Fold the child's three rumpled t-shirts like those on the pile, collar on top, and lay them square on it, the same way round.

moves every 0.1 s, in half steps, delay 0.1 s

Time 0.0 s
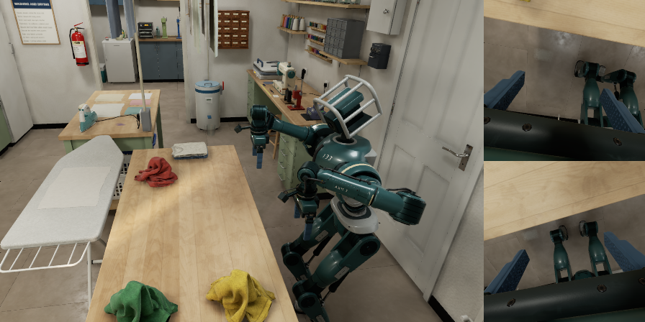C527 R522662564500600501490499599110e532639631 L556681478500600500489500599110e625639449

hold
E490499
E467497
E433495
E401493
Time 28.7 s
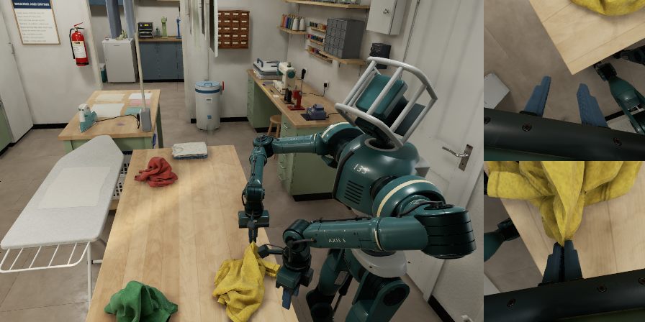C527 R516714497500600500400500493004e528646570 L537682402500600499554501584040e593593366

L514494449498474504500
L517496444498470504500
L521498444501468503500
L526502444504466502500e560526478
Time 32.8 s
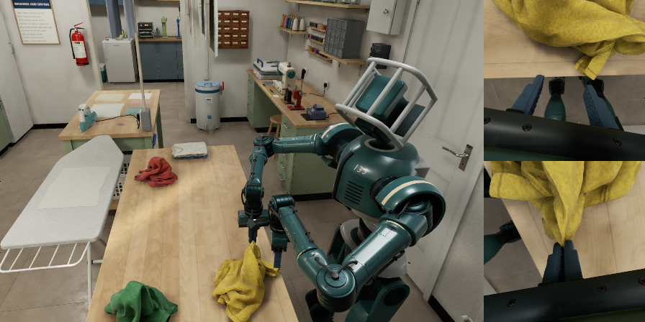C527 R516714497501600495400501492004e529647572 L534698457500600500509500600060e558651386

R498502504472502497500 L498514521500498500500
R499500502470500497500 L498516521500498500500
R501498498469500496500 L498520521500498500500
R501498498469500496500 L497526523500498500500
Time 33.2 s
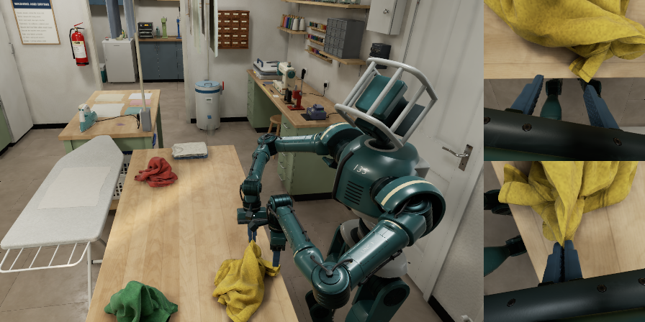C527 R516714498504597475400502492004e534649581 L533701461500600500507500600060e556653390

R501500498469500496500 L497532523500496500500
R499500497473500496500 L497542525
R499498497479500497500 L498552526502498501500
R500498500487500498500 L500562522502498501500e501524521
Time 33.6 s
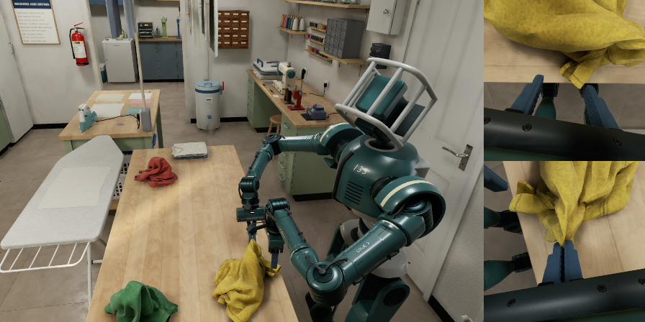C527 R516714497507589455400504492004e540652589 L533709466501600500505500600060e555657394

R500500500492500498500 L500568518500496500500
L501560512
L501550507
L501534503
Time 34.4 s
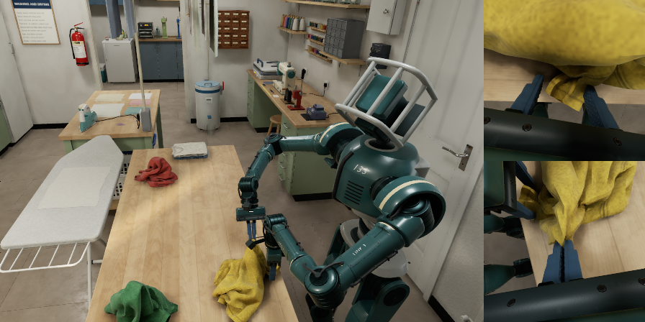C527 R516714497508587451400504492004e542653591 L533726470500600500503500600060e556665399

hold
L500504500
hold
L500504500
L500504500
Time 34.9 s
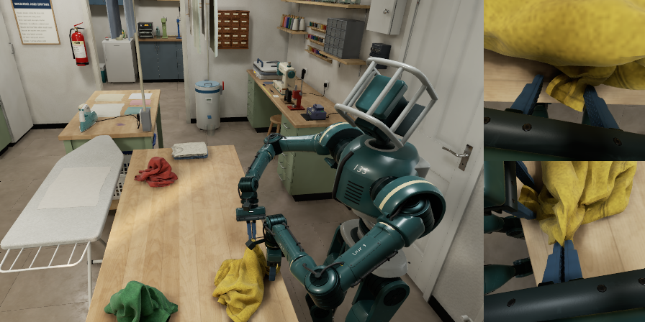C527 R516714497508587451400504492004e542653591 L532726470500600500503500600060e557665399

hold
L500506500
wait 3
L501504498500500500460
L503504499500500500460
L502504501498500499460
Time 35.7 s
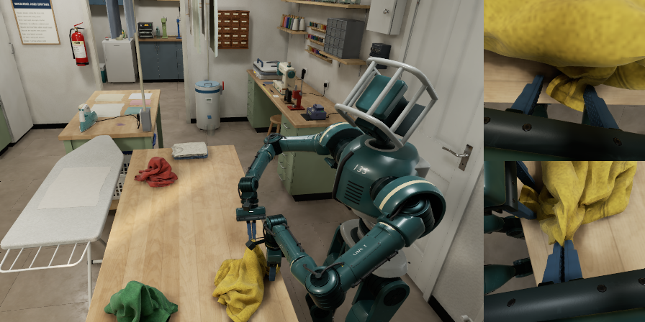C527 R516714497508587451400504492004e542653591 L532726470500600501503499600054e557665399

L500504500498500499490
L499506497498500499490
L499506497498500499490
L501506498498500499490
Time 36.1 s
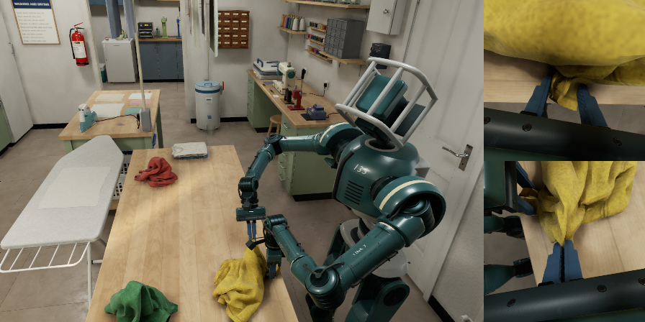C527 R516714497508587451400504492004e542653591 L533726470500600501503499600034e557665399

L501506498498500499490
L500506496498500499490
L500506496498500499490
L500506496498500499490
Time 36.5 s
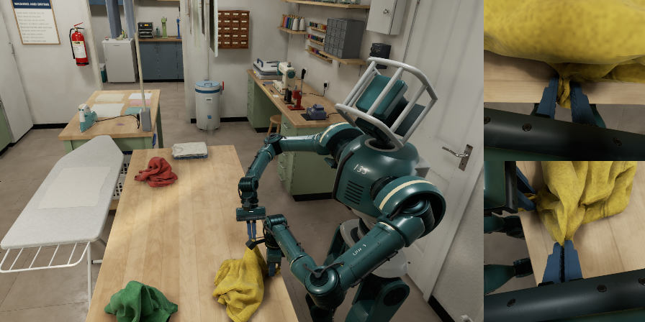C527 R516714497508587451400504492004e542653591 L533726470500600501504499600015e557666399

L499506497498500499494
L499506497498500499495
L501506498
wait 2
L501506498500498500490
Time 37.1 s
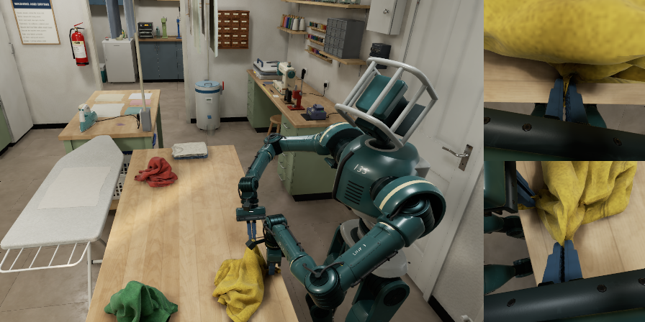C527 R516714497508587451400504492004e542653591 L533726470500600500504500600005e557665399

hold
hold
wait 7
R499496502 L499502497500504500500
R498492504499500502500 L500496496500506500500
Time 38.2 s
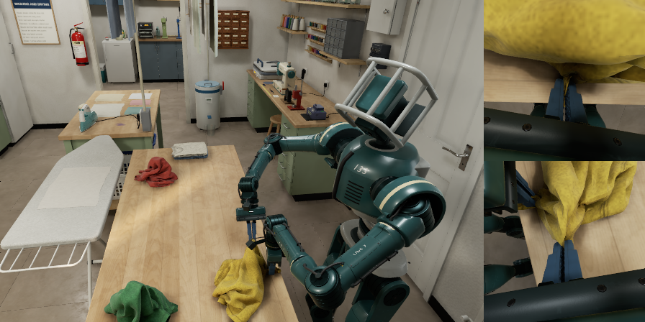C527 R516714497508587451400504492004e542653591 L533726470500600501503499600005e557666399

R499484506 L499484493502510501500
R499476506501500503500 L497470492504516504500
R498468508500498504500 L496458489505524507500
R498462513500498504500 L495450487505530507500
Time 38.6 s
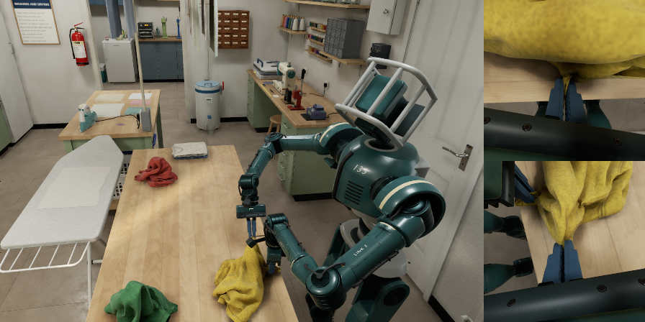C527 R516711498507587451400503492004e543651592 L532723469499600502511498599005e557664397

R497460514500498504500e505474516 L495446482505530507500
R498458513498498504500 L495444479505530507500
R496458512498498504500 L493446479507530508500
R498456513497498505500 L493446479506530510500
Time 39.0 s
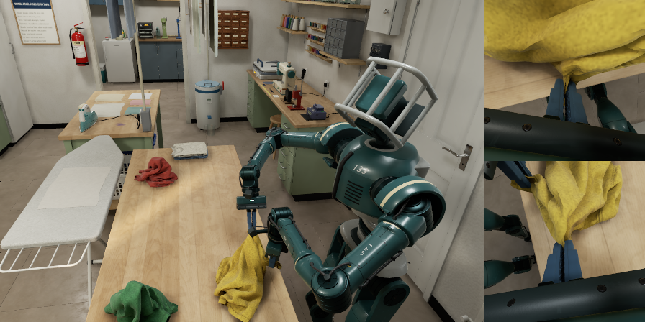C527 R515703500504587451400499490004e544647595 L531711465493600507532495594005e558657390

R496456513497500505500 L493446479505528513500
R494456513495500506500 L491446478505528516500
R491456513495500506500 L486448475505526516500
R487456513495500506500 L483448471505526516500
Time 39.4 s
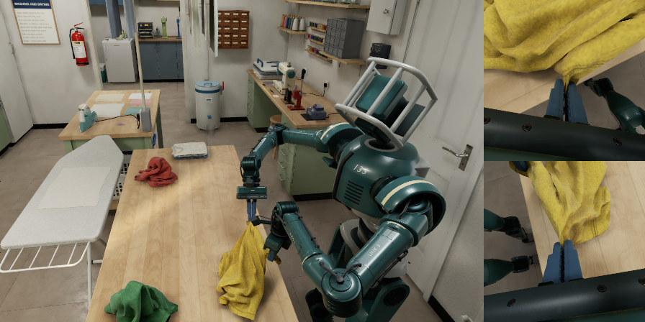C527 R514693503501586448401495490004e546643598 L530700461486598514552495585005e561651382

R484454514495500506500 L483450467505526518500
R481454515496500509500 L482452464505526518500e535468457
R479452516496502509500 L478450463505526518500
R477452515495502506500 L476450463505526518500
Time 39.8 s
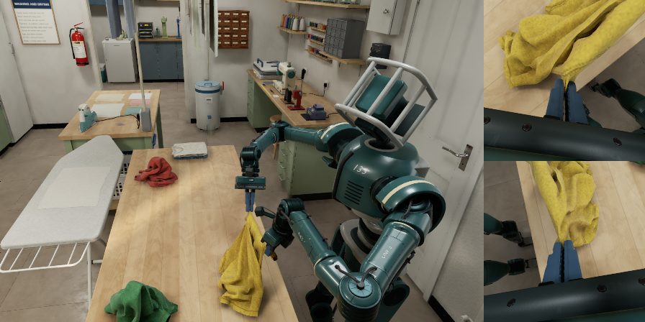C527 R512684505497583444401490490003e549640601 L526688455477595523568500573005e568645373

R476452517495502506500 L475448465503526517500
R472450520496500507500 L475446465503524517500
R477448515496500507500 L475442474505526518500
R478446509495500506500 L474438476506526519500
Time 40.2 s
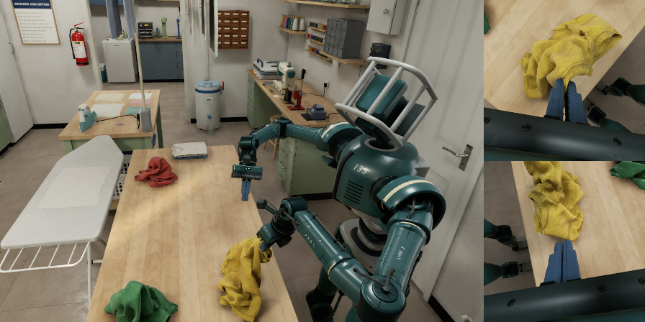C527 R507673508493580441402484491000e550637603 L521677448470590531581507559005e575640367

R506514496501500498500 L506516505500492496500
L517542515
hold
hold
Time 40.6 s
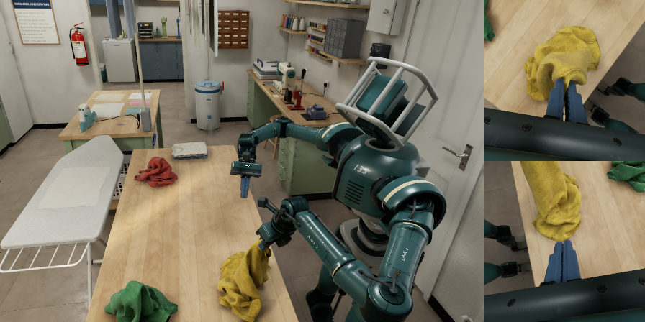C527 R506672508492580441402484491000e550637603 L521676447469589532581508558005e576640366

hold
hold
E492487
E474461
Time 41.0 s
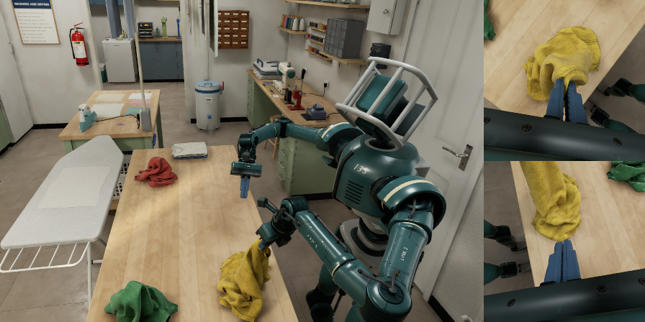C527 R506672508492580441402484491000e550637603 L521676447469589532581508558005e576640366

R500500500 E453430
E439409
E439409
E455431
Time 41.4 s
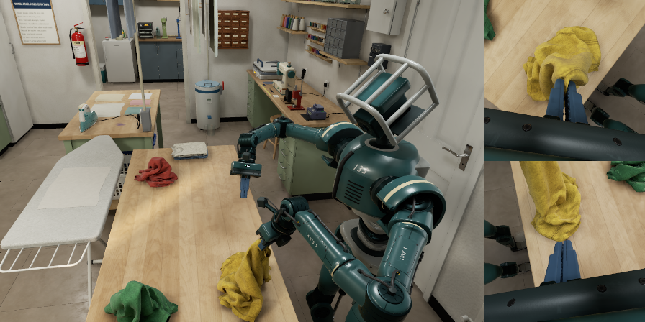C527 R506672508492580441402484491000e550637603 L521676447469589532581508558005e576640366

hold
hold
hold
hold
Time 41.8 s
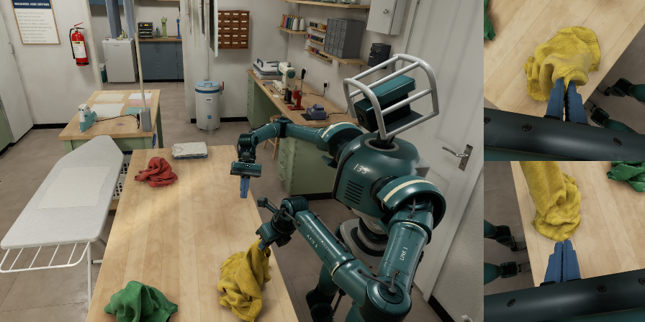C527 R506672508492580441402484491000e550637603 L521676447469589532581508558005e576640366

hold
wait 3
E500503
E500520
E500545
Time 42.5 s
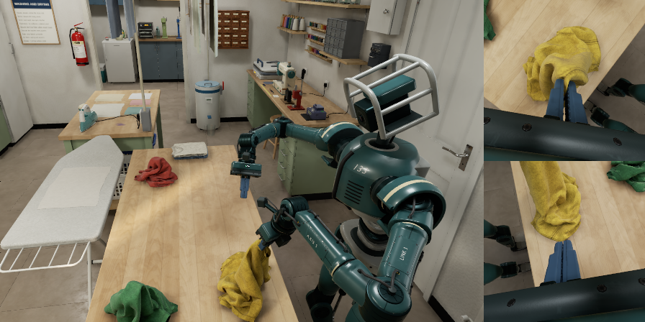C527 R506672508492580441402484491000e550637603 L521676447469589532581508558005e576640366

E500564
E500564
E500544
hold
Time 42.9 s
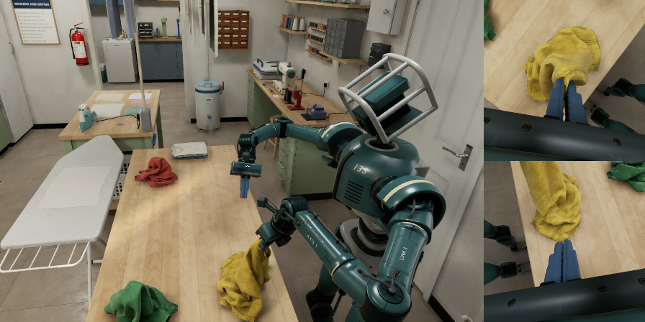C527 R506672508492580441402484491000e550637603 L521676447469589532581508558005e576640366

hold
hold
hold
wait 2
R500498502500500500540 L498492502500502502500
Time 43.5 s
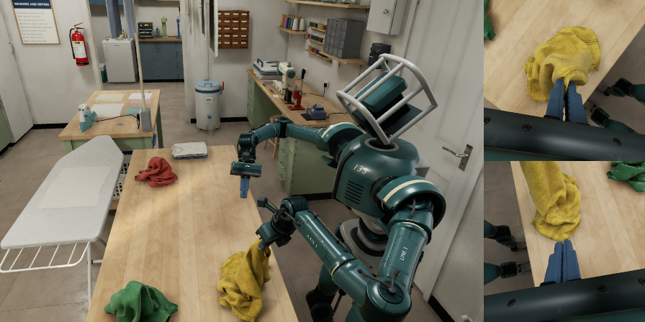C527 R506672508492580441402484491000e550637603 L521676447469589532581508558005e576640366

R498498502500500500540 L495484503501504504500
R495496505498502502540 L491468505505504509500
R495494507496502501540 L487452506506504513500
R494492513494502501540 L482430511510508518500
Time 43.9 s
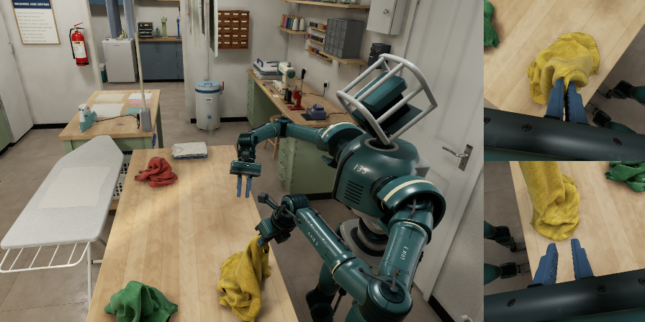C527 R505671509491580440402483492026e551637604 L519671448465587534582511556005e576639366

R492492515494504501540 L480414515511510520500
R492492515493504503540 L477408517513510522500
R494490515493504503532 L477410517513510524500
R494488515493504503500 L479410517513510524500e496474501
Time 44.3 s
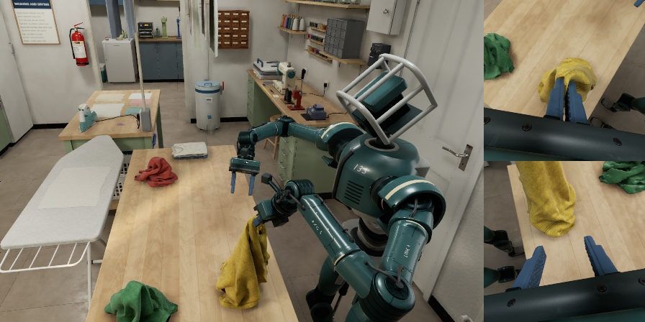C527 R504669512488576436402481496066e555637607 L514651451454577545584520551005e575634366

R496488516494504501500e518494513 L481410517511510522500
R495488518494504501500 L483408518511510522500e493480505
R496488516491504503500 L482408515513510524500
R498492516492504501500 L478412515513506522500
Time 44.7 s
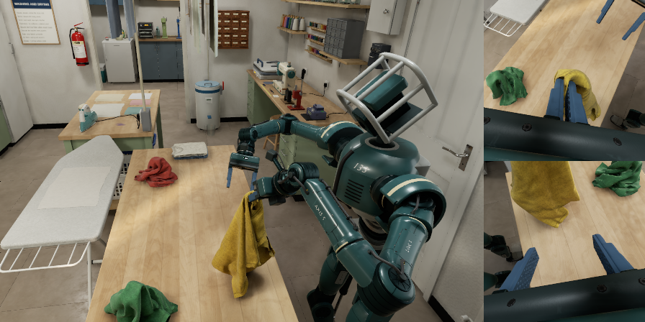C527 R503667515486573433402480499080e558635609 L511633455447566553583529548005e574629366

R498488516490504501500 L475406517515504520500
R500486516486506500500 L477406519517500519500
R504484517484508500500 L481408517518494515500
R508484517482508497500 L481406519520492513500e481470517
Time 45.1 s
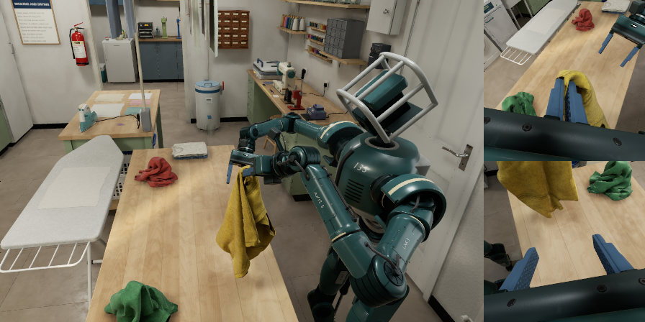C527 R503664519482566427402480506080e565634613 L505611458438550560578535551005e569625370

R508486517482508497500 L481406521520492513500
R508484517482508499500 L479408521520492515500
R510482518482508499500 L481412519520492515500
R510484518484508498500 L485426518516492513500
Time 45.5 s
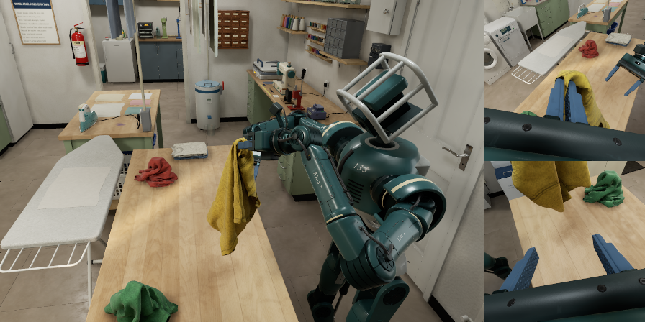C527 R504661522479557421402483513080e570633615 L502594462431537563573534559005e566621373

R508486513488506498500 L488442514513494508500
R505490509492502499500 L490462511509496505500
R503494505494500499500 L493476505505498505500
R502498502 L496490501
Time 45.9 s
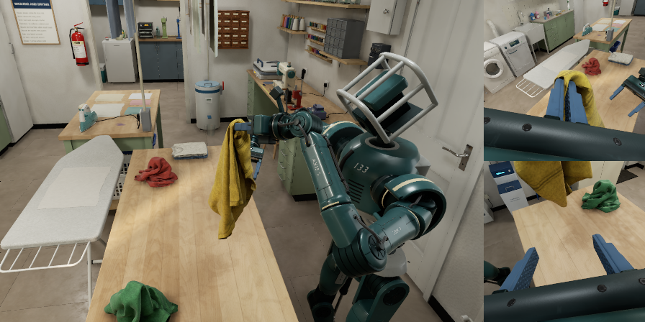C527 R505658525477551417403485518080e576631618 L499583465427528563569533565005e562617377

hold
hold
hold
hold
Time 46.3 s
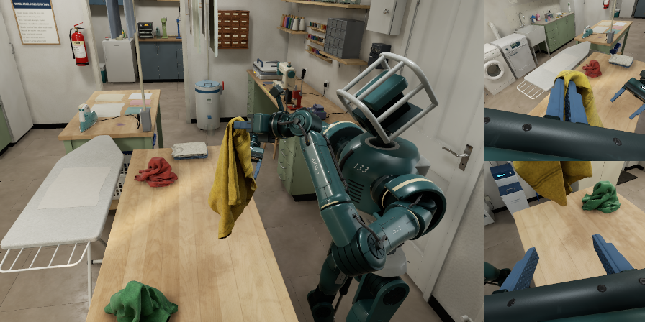C527 R506658525477550417403485518080e577631618 L499582465427527563568533565005e562616378

hold
hold
E500499
E500484
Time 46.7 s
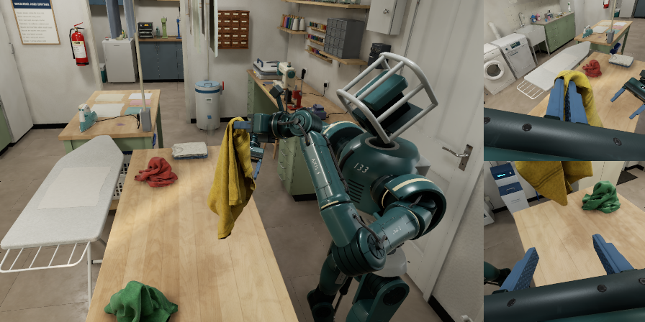C527 R506658525477550417403485518080e577631618 L499583465427527563568533565005e562616378

E500458
E500432
E500424
E500439
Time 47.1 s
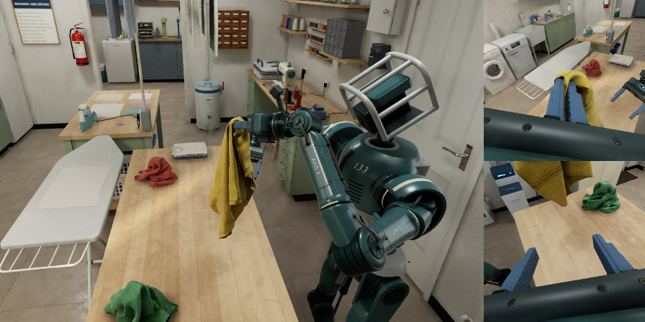C527 R506658525477550417403485518080e577631618 L499583465427527563568533565005e562616378

hold
hold
hold
hold
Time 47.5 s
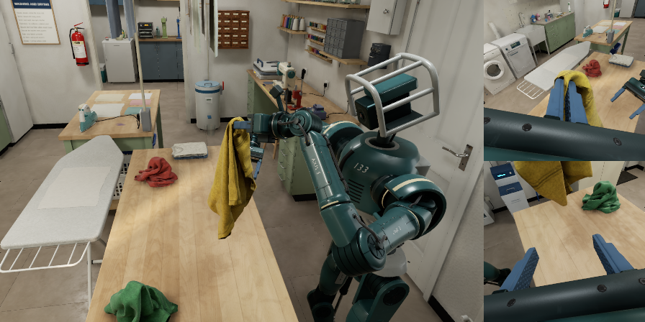C527 R506658525477550417403485518080e577631618 L499583465427527563568533565005e562616378

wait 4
R500500498500502500490 L498498500502498500500
R499500496498504502500 L496498501502496500500
R493500491494506501500 L492498501500494500500
R488500488492508501500 L486498500500490502500
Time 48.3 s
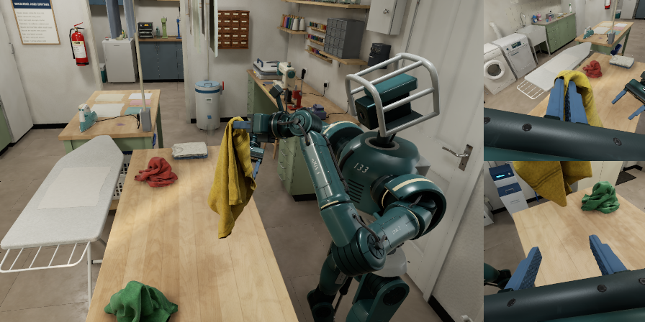C527 R506658524476549417403485520070e577630618 L498582465426526562567533566005e562616378

R485498482488510502500 L480500501500486502500
R481498479486512502500 L475500502500484500500
R481498477484514502500 L474498500500484500500
R480496475483514504500 L474498500500484500500
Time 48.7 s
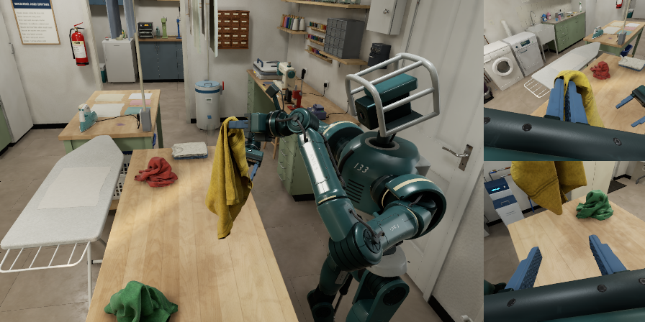C527 R502658521469542415405486528070e576632617 L495582465421526555561533572005e560614380

R480496475483514504500 L476498498500482500500
R478496474484514502500 L476498498500482500500
R479496477484514502500 L474498498500482500500
R479496477485514504500 L474500498500484500500
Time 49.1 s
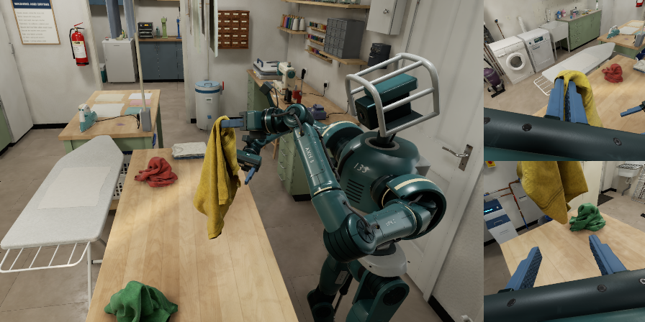C527 R498657515460531414409489539070e573634616 L489582465415527545552533579005e558612384

R479498477485514504500 L476500500500484502500
R479496475484514502500 L474498498500482502500
R479498475484514502500 L474498500500482500500
R480496475483514504500 L474498500500484500500
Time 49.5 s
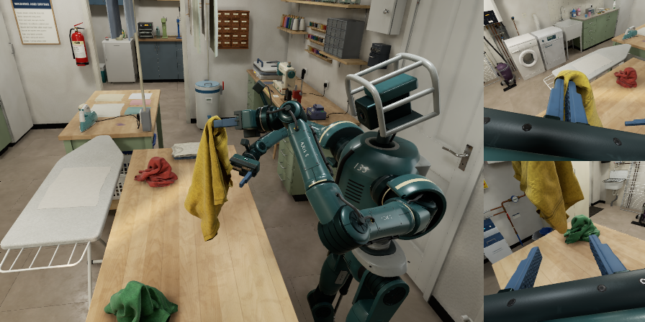C527 R494657510450520416413493549070e568637614 L484582465410526535542533584005e556610388

R479496475483514504500 L476500498500484500500
R477496478486514502500 L476500496500484500500
R480498483488512502500 L480500497500484500500
R486500486490510502500 L486500498500488502500
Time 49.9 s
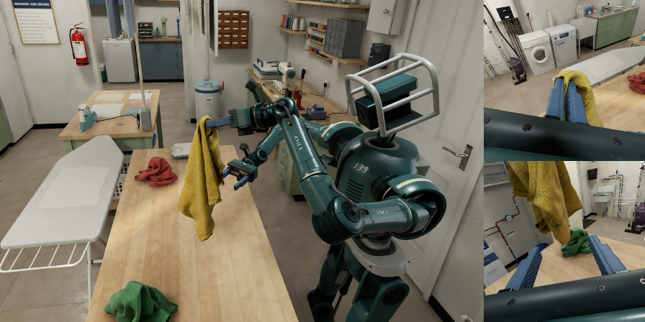C527 R489656504442509419419498558070e561635611 L478582465407527524532533589005e553607393

R491500491494508501500 L492500499500492502500
R495498493496504499500 L494500499
L496500499502498500500
hold
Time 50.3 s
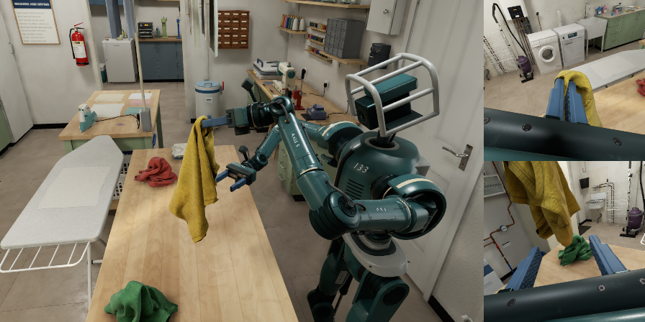C527 R487656502437505422422500563070e558635609 L476582464405526518526533590005e552607395

hold
hold
hold
hold
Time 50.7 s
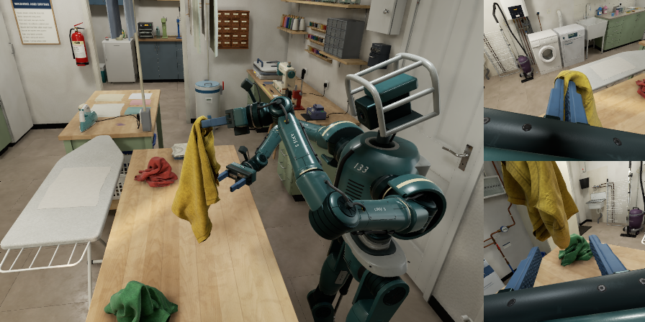C527 R487656502437504422422501563070e558635609 L476582464405526518526533591005e552607395

hold
hold
hold
hold
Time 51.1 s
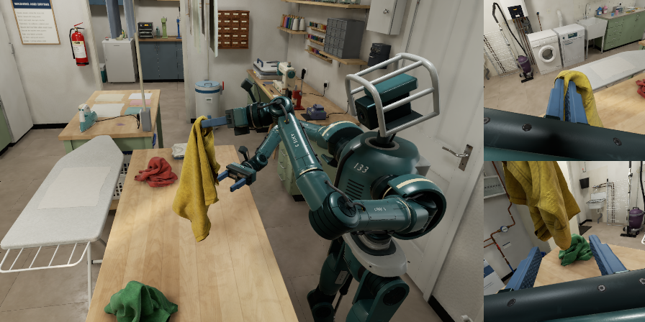C527 R487656502437504422422501563070e558635609 L476582464405526518526533591005e552607395

hold
hold
hold
hold
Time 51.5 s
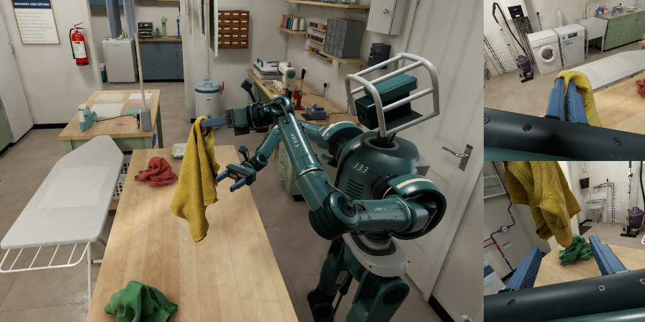C527 R487656502437504422422501563070e558635609 L476582464405526518526533591005e552607395

hold
hold
hold
hold
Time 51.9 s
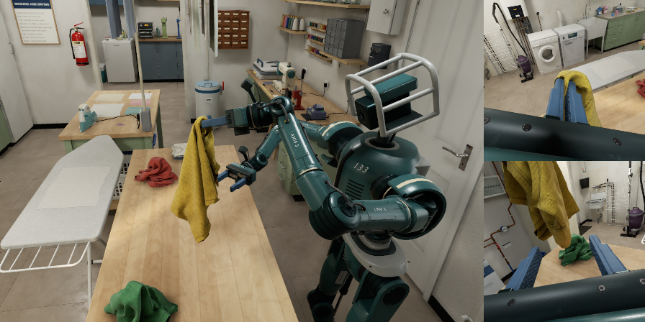C527 R487656502437504422422501563070e558635609 L476582464405526518526533591005e552607395

hold
hold
hold
hold
hold
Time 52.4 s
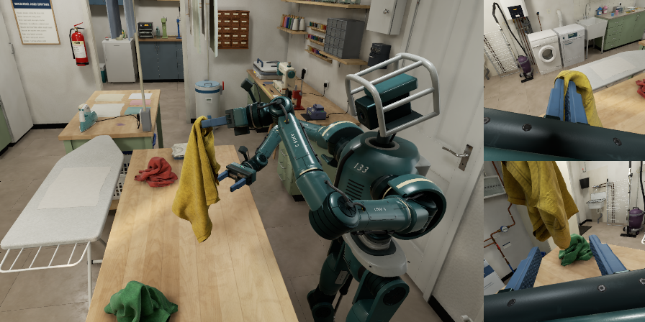C527 R487656502437504422422501563070e558635609 L476582464405526518526533591005e552607395

hold
hold
hold
hold
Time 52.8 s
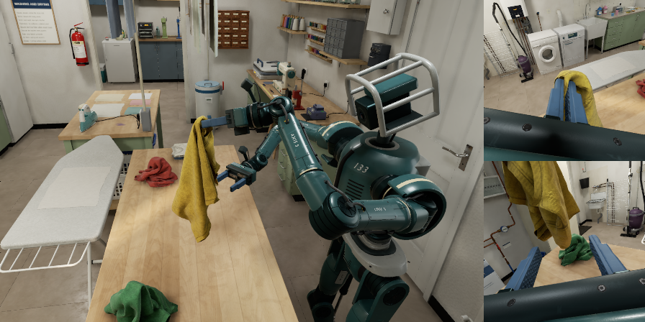C527 R487656502437504422422501563070e558635609 L476582464405526518526533591005e552607395

hold
hold
hold
hold
